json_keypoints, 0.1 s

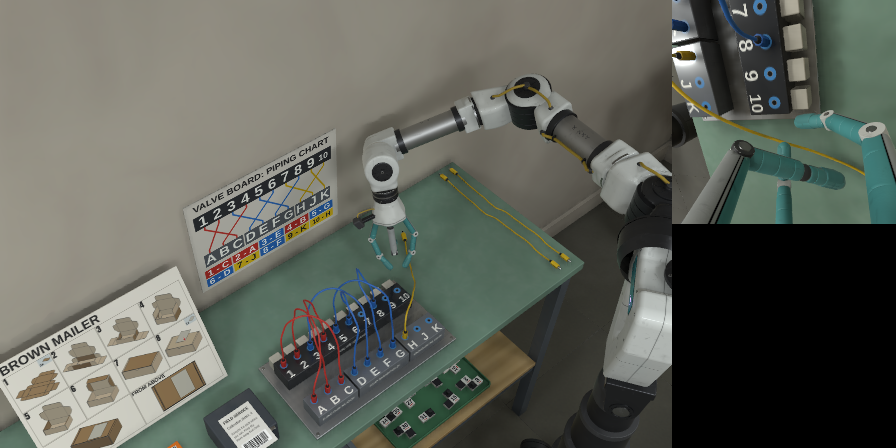R 535 -224 99, -23 18 -96, 30 -92 -25, 49, tips 0 54 154, 17 10 199, -17 10 199. Base. Camera 272 938 1565, 23 -63 -74, -95 -32 -2
{"arm": {"points": [562.6, -246.2, 214.0, 524.8, -192.2, 107.8, 545.5, -256.2, 90.6], "thumb": [0.0, 53.7, 154.1], "index": [17.2, 9.8, 199.3], "middle": [-17.1, 10.1, 199.2]}, "base": [0.0, 0.0, 0.000]}

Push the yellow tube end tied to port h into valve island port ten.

{"arm": {"points": [551.8, -265.3, 226.6, 529.5, -245.7, 105.3, 552.2, -311.0, 110.4], "thumb": [0.0, 53.6, 154.2], "index": [16.8, 10.2, 199.4], "middle": [-17.4, 10.2, 199.3]}, "base": [-0.1, 0.0, 0.000]}
